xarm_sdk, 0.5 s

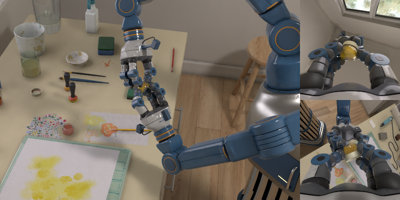R 460 -328 266, 21 62 -76, 94 9 33, 23, tips 0 -22 115, 16 23 117, -19 25 118. L 468 -299 239, 4 -74 67, 94 25 22, 25, tips 0 25 117, 19 -23 117, -18 -23 117. Camera 1175 610 1142, -49 -61 -63, -80 60 5
right.set_servo_cartesian([460.3, -328.3, 265.7, 156.2, -34.1, 109.5])
right.set_gripper_position(171)
right.move_thumb(0.0, -21.6, 114.7)
right.move_index(16.1, 23.3, 117.5)
right.move_middle(-18.8, 24.9, 118.0)
left.set_servo_cartesian([467.9, -298.7, 238.7, 18.0, 45.2, -62.3])
left.set_gripper_position(185)
left.move_thumb(0.0, 24.7, 116.6)
left.move_index(19.3, -22.6, 117.4)
left.move_middle(-17.8, -23.2, 117.4)

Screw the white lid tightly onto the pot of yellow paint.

right.set_servo_cartesian([460.4, -329.0, 264.1, 146.5, -30.6, 122.6])
right.set_gripper_position(62)
right.move_thumb(0.0, -19.5, 113.7)
right.move_index(15.2, 20.2, 116.4)
right.move_middle(-15.5, 20.0, 116.0)
left.set_servo_cartesian([467.3, -299.4, 238.6, 27.8, 40.8, -47.8])
left.set_gripper_position(76)
left.move_thumb(0.0, 19.0, 114.2)
left.move_index(15.2, -20.5, 116.6)
left.move_middle(-14.9, -19.9, 116.5)
